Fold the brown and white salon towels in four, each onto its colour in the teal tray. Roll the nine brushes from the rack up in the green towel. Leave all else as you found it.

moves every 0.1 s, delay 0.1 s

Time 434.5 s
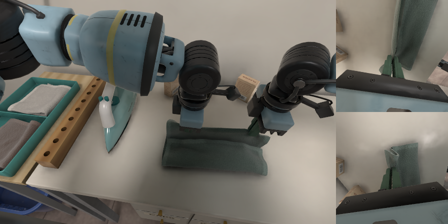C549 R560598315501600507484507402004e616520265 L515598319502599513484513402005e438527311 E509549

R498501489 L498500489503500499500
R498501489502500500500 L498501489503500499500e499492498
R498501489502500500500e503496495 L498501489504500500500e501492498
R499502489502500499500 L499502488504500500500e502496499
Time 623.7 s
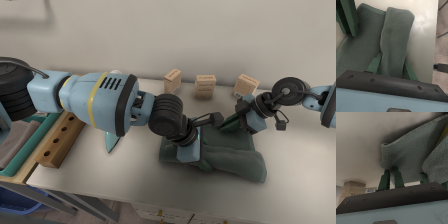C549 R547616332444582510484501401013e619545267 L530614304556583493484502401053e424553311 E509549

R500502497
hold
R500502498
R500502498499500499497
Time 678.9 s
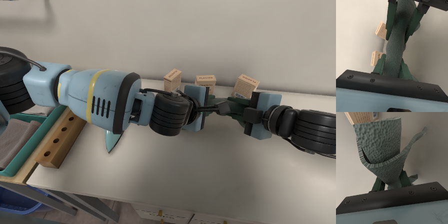C549 R547593337455548576491582443033e632549251 L534593339561551561491581442033e426549312 E509549

R499505491498500501500e502507496 L499504491498500500500
R499505491497500500500e502505496 L498505491497500501500
R499504491497500500500e501502497 L498504491498500501500
R498506490497500500500e502501497 L498507490498500501500
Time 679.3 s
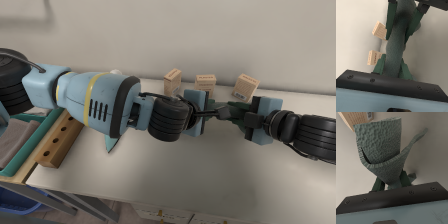C549 R546594333455550574490580440033e633551249 L533594335560553560490579440033e425549312 E509549

R499507490498500501500e502502497 L498507490497500500500
R499506490498500501500e502501497 L499506490497500500500e501500500
R499506490497500500500e501501497 L499506491497500501500
R499505491497500500500 L499505491497500501500
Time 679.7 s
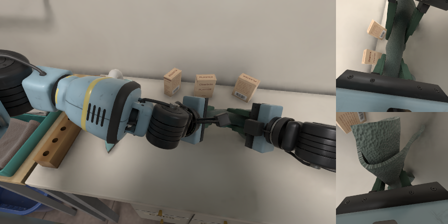C549 R546597329455552572489577438033e633551247 L533597331560556558490577437034e425550312 E509549

R498508491496500501500 L498507491496500500500
R498508491496500501500 L498507491496500500500
R499507491496500500500 L498507491496500501500
R499507491496500500500 L499507491496500501500
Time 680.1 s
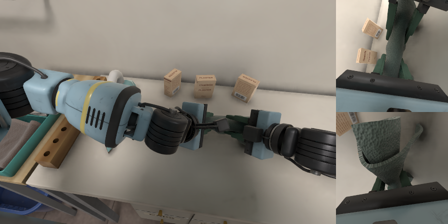C549 R545601325454556569489574433033e634553247 L532601327559559554489573433033e425551312 E509549

R499507492496500501500 L499507492497500501500
R499507492496500501500 L499507491496500501500
R499507491496500500500 L499507491496500500500
R499507491496500500500 L499506491496500500500
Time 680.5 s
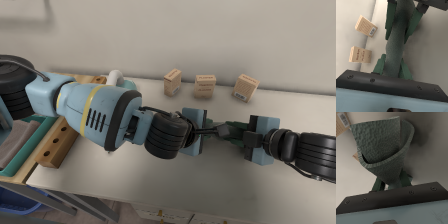C549 R545604321454559566488569429033e634553246 L532604323558563551488569428033e426552312 E509549

R498506491496500501500 L498506491496500501500
R498506492496500501500 L499507492496500501500
R499507492496500500500 L499507492496500501500
R499506492496499500500 L499506492496500500500
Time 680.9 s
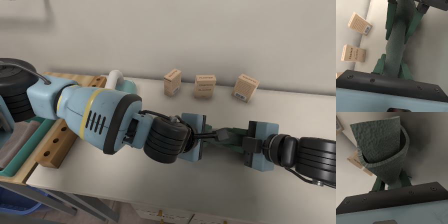C549 R544607318453563562487565425033e634553246 L531607320558567547487564424033e426554311 E509549

R499505493496500501500 L499505493496500500500
R499504494497500501500 L499505494
R499504495e500498501 L499504495498500501500
R499504496498500500500 L499504496498500501500
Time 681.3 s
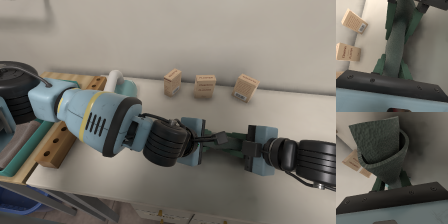C549 R544609315452565559487561422033e634553245 L530609317558569544487561422034e426555311 E509549

R499504496498500500500 L499503497498500500500
R499503497498500500500 L499503497498500500500
R500503498 L500503497
R500502499499500500500
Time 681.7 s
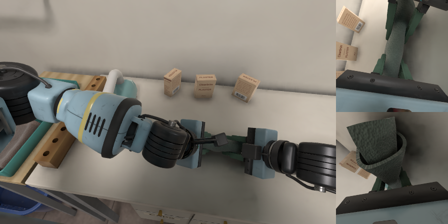C549 R543610313452567557487559420033e634552245 L530610315557570542487558420034e425556311 E509549

L500501500499500500500
L500500500e501496500
hold
hold
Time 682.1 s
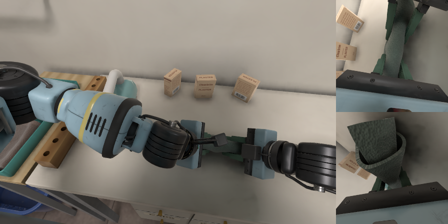C549 R543611313452567557487558420033e634552246 L530610315557571542487558419034e426556311 E509549

hold
hold
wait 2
R500500500499500501515 L500500500500500500504
L500500500499500500500
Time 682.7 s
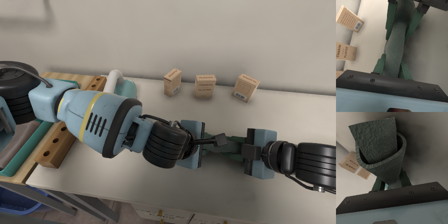C549 R543611313452567557487558420033e634552246 L530611315557571542487558419034e426555311 E509549

R500500500499500500503 L500500500499500500506
R500500500499500500497 L500499501499500500500
R500499500499500500500 L500500500499500500507
R500499500498500500507 L500499500498500501500
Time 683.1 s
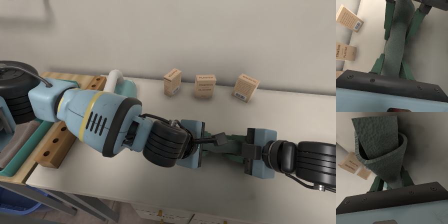C549 R543611313452568556486557419040e634552246 L530610315557571541487557419040e426555311 E509549

R500499500498500500513 L500499500498500501507
R500499500498500500500 L500499500498500500500
R500499500497500501516 L500500500497500500506
R500498500497500501500 L500499500497500500500
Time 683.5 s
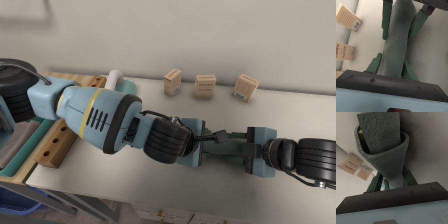C549 R543610313452569554486555417053e634551246 L530610315556573539487554417054e426554311 E509549

R500499500497500500506 L500498500497500501506
R500499500497500500500 L500499500497500501500
R500499500497500501506 L500499500497500500506
R500500500497500501500 L500500500497500500500
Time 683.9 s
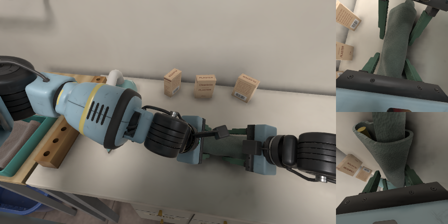C549 R543610313451571551486551415066e633549247 L530610315556575535486550415066e426553312 E509549

R500500500497500500506 L500500500497500501506
R500499500497500500500 L500500499497500501500
R500499500497500501506 L500499500497500500506
R500500500497500501500 L499500500496500500500
